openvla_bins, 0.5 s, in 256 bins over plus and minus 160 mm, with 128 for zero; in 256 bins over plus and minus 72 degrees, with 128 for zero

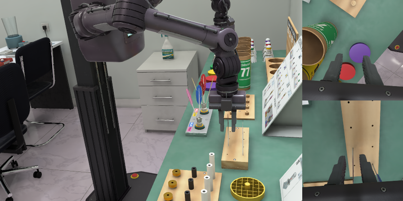R 249 87 1069, 10 92 37, 96 1 -29, 24. L 331 -235 1539, 11 92 38, -97 18 -15, 36. Camera 618, -11 -92 -38

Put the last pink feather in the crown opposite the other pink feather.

128 128 128 128 128 128 1 128 128 128 128 128 128 83
